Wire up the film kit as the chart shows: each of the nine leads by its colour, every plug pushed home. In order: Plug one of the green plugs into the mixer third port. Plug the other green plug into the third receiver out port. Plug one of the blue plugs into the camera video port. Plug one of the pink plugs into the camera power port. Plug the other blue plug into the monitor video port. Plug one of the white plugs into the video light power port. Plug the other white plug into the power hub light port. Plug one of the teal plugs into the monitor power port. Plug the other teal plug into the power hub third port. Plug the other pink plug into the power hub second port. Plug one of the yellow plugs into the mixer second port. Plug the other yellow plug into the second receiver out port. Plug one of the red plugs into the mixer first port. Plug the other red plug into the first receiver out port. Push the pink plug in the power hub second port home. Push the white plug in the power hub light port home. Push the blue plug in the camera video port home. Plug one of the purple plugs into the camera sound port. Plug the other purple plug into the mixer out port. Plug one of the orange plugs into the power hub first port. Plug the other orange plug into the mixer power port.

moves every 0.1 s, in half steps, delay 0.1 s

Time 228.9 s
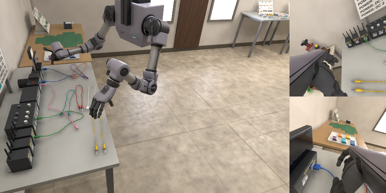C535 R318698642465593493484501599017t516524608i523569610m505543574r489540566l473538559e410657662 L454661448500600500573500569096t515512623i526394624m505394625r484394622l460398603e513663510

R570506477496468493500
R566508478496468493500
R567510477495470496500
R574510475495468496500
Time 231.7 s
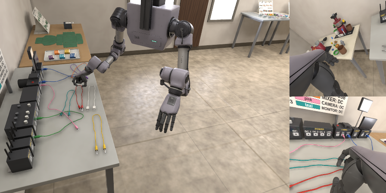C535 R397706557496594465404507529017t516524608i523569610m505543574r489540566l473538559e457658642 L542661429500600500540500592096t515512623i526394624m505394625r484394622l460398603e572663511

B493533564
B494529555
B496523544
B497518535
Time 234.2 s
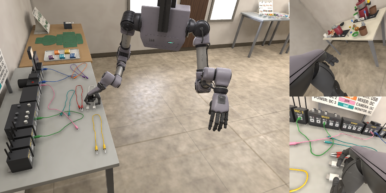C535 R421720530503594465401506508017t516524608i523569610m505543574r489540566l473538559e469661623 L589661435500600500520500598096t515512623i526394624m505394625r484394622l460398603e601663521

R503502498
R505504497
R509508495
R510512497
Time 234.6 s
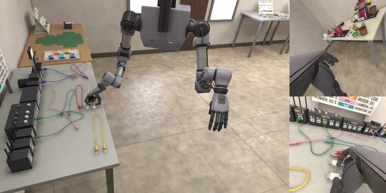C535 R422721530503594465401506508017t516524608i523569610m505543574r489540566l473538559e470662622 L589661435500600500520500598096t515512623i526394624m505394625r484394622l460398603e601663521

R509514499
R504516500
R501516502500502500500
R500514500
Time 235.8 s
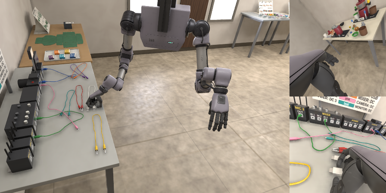C535 R425725530501594465401505509017t516524608i523569609m505543574r489540566l473538559e475663620 L589661435500600500520500598096t515512623i526394624m505394625r484394622l460398603e601663521

R518506503
R515502503i500500501
R514500501
hold
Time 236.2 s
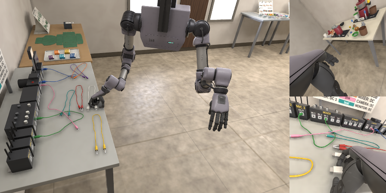C535 R428726530502594465401506509017t516524608i523569610m505543574r489540566l473538559e479663620 L589661435500600500520500598096t515512623i526394624m505394625r484394622l460398603e601664521

R503498501i500500499
R501494502
R501488502
R502480499
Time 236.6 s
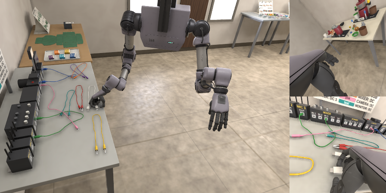C535 R429725530503594465401506509017t516524608i523569609m505543574r489540566l473538559e479663621 L589661435500600500520500598096t515512623i526394624m505394625r484394622l460398603e601663521

R499476498
R493480500
R483486498
R470488497
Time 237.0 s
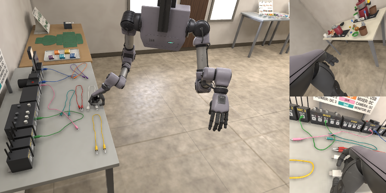C535 R427721530503594465401506509017t516524608i523569609m505543574r489540566l473538559e477662622 L589661435500600500520500598096t515512623i526394624m505394625r484394622l460398603e601663521

R463492496
R461496497
R462498499
R464500498
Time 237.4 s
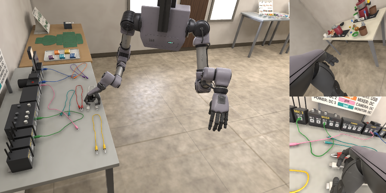C535 R419720530503594465401506509017t516524608i523569609m505543574r489540566l473538559e466661622 L589661435500600500520500598096t515512623i526394624m505394625r484394622l460398603e601663521

R465502500
R470502501
R477500500
R483502498
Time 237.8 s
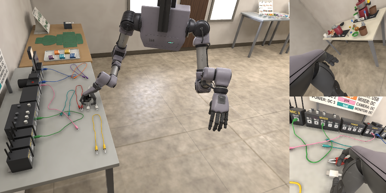C535 R412720529503594465401506509017t516524608i523569609m505543574r489540566l473538559e458659622 L589661435500600500520500598096t515512623i526394624m505394625r484394622l460398603e601663521

R487504498
hold
hold
hold
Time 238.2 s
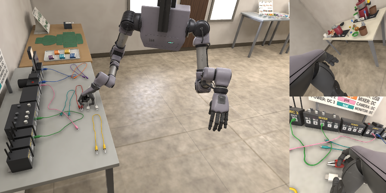C535 R411720529503594465401506509017t516524608i523569609m505543574r489540566l473538559e456659622 L589661435500600500520500598096t515512623i526394624m505394625r484394622l460398603e601663521

Rt500502500i500499500
R502504499t500501500
R505508497501498502500t500504499i500496499m500500499r500500499l500500499
R507508496499498503500t500501500i500499500m500500501r500500501l500500501
R505510497i500499500r500501500l500500501
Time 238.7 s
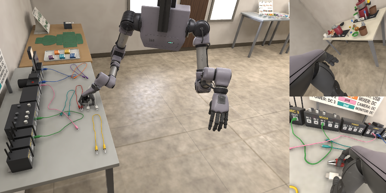C535 R412722529502594465400505508013t516527608i523566609m505543574r489540566l473538559e458660621 L589661435500600500520500598096t515512623i526394624m505394625r484394622l460398603e601663521

R504510500499500503500t500505498i499495498m500500498r500500498l500500499
R504510500t499500500i500499501m500501500r500500499l500500499
R506510499499498503500t500501500i500498500m500500499
R503508498t500498501i500502501m500500501r500500501l500500501
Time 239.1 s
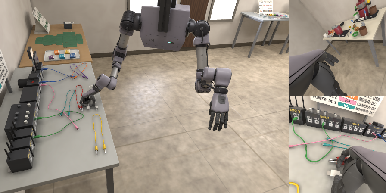C535 R412724529501594465400504508010t515529607i522564609m505544573r489540565l473538559e460661620 L589661435500600500520500598096t515512623i526394624m505394625r484394622l460398603e601663521

R500506500r500500501
Rm500500501
R500502500
hold
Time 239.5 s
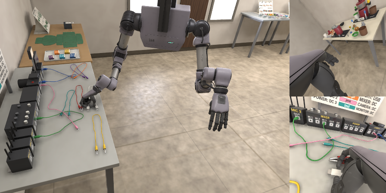C535 R413725528500594465400503507012t515527608i523565609m505544574r489540566l473538560e462661620 L589661435500600500520500598096t515512623i526394624m505394625r484394622l460398603e601663521

R500504500
R500504500
R500504500
R501504502
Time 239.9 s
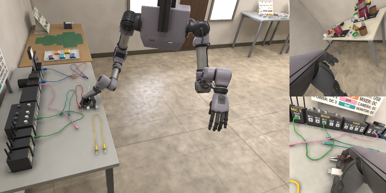C535 R413726528500594465400503507012t515527608i523565609m505544574r489540566l473538560e462661620 L589661435500600500520500598096t515512623i526394624m505394625r484394622l460398603e601663521

hold
R498504501i500501501
R498506501
R500500500
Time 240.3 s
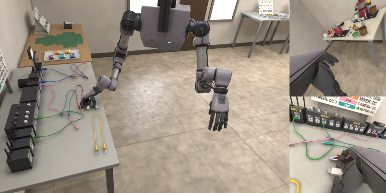C535 R413726528500593464400503507012t515527608i522564609m505544574r489540566l473538560e462661620 L589661435500600500520500598096t515512623i526394624m505394625r484394622l460398603e601663521

hold
hold
hold
hold
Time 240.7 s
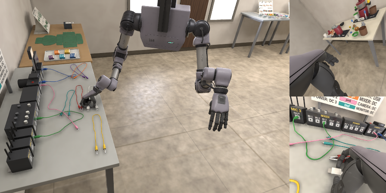C535 R413726529500594465400503507012t515527608i523565610m505544574r489540566l473538560e462661620 L589661435500600500520500598096t515512623i526394624m505394625r484394622l460398603e601663521

hold
R496502500
hold
R493502500
R495502499
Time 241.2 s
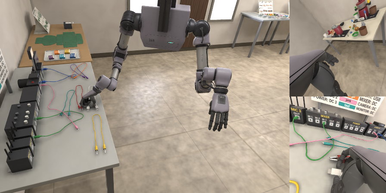C535 R412726529500594465400503507012t515527608i523565610m505544574r489540566l473538560e461661620 L589661435500600500520500598096t515512623i526394624m505394625r484394622l460398603e601663521

R495502499
R495502499
R499504498i500502501
R503506501i500502501
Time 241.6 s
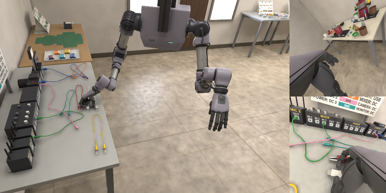C535 R411725528500594465400502507012t515527608i523565609m505544574r489540566l473538560e460661619 L589661435500600500520500598096t515512623i526394624m505394625r484394622l460398603e601663521

R505506501
R505506501
hold
R503504501
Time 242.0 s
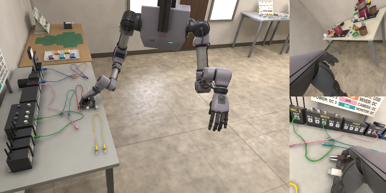C535 R412726528500594465400502507012t515527608i523566610m505544574r489540566l473538560e461661620 L589661435500600500520500598096t515512623i526394624m505394625r484394622l460398603e601663521

hold
Ri500499499
hold
hold
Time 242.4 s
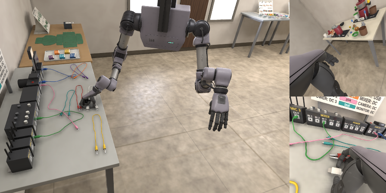C535 R412726528500594465400503507013t515527608i523566610m505544574r489540566l473538560e461661619 L589661435500600500520500598096t515512623i526394624m505394625r484394622l460398603e601663521

R499502498
R499504498
R500504500
R501504502
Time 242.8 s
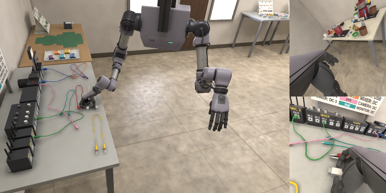C535 R412727528500594465400503507012t515527608i523566609m505544574r489540566l473538560e461662619 L589661435500600500520500598096t515512623i526394624m505394625r484394622l460398603e601663521

R501504502
R500504500
R500506500
R500500500
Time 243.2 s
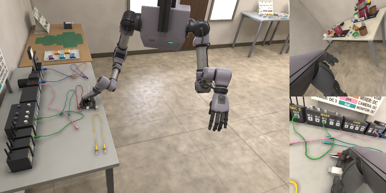C535 R412727528500594465400503507012t516527608i523566609m505544574r489540566l473538560e462662619 L589661435500600500520500598096t515512623i526394624m505394625r484394622l460398603e601663521

Rt499500501
Rt499500501
hold
hold
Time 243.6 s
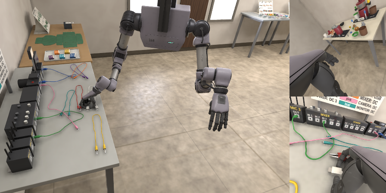C535 R412727528500594465400503507012t515527608i523565609m505544574r489540566l473538560e461662619 L589661435500600500520500598096t515512623i526394624m505394625r484394622l460398603e601663521

hold
Rt500502500i500498500
Rt500504500i500496500
Ri500496500
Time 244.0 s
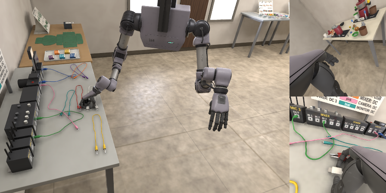C535 R412727528500594465400503507012t515528608i523565609m505544574r489540566l473538560e462662619 L589661435500600500520500598096t515512623i526394624m505394625r484394622l460398603e601663521

Rt500503500i500496500
Ri500495500
Rt500498500i500500501
Rt500500499i500499499m500500499r500500499l500500499
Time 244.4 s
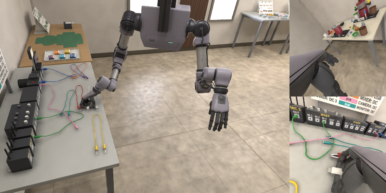C535 R412727528500594465400503507007t516530608i522561610m505544574r489540566l473538560e462662619 L589661435500600500520500598096t515512623i526394624m505394625r484394622l460398603e601663521

Rt500502499i500498498m500500497r500500497l500500497
R500502500t500501500i500499499
Rt500502500i500498499m500500497r500500497
R500502500m500500497r500501497l500501498
Rm500500497
